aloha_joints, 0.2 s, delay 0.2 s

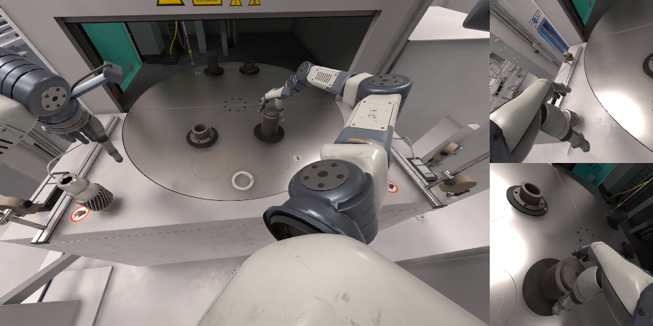R joints 56 92 -72 61 125 -47 -44, 382 -590 114, 0 0 -100, 100 0 0, 96, tips 15 -12 123, 21 106 124, 4 106 125, -13 107 122, -28 104 102. L joints 91 6 -74 79 53 -93 67, 529 -52 256, 0 0 -100, -100 0 0, 96, tips 15 12 123, 21 -106 124, 4 -106 125, -13 -107 122, -28 -104 102. Torso joints 669. Camera 88 -57 552, 39 -46 -80, -77 -64 0
[1.590, 0.110, -1.291, 1.378, 0.923, -1.619, 1.164, 1.00, 0.015, 0.012, 0.123, 0.021, -0.106, 0.124, 0.004, -0.106, 0.125, -0.013, -0.107, 0.122, -0.028, -0.104, 0.102, 0.972, 1.602, -1.258, 1.068, 2.176, -0.812, -0.776, 1.00, 0.015, -0.012, 0.123, 0.021, 0.106, 0.124, 0.004, 0.106, 0.125, -0.013, 0.107, 0.122, -0.028, 0.104, 0.102, 0.669]

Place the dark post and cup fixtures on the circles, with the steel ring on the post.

[1.590, 0.110, -1.291, 1.379, 0.923, -1.619, 1.164, 1.00, 0.015, 0.012, 0.123, 0.021, -0.106, 0.124, 0.004, -0.106, 0.125, -0.013, -0.107, 0.122, -0.028, -0.104, 0.102, 0.933, 1.572, -1.293, 1.034, 2.251, -0.759, -0.840, 1.00, 0.015, -0.012, 0.123, 0.021, 0.106, 0.124, 0.004, 0.106, 0.125, -0.013, 0.107, 0.122, -0.028, 0.104, 0.102, 0.669]
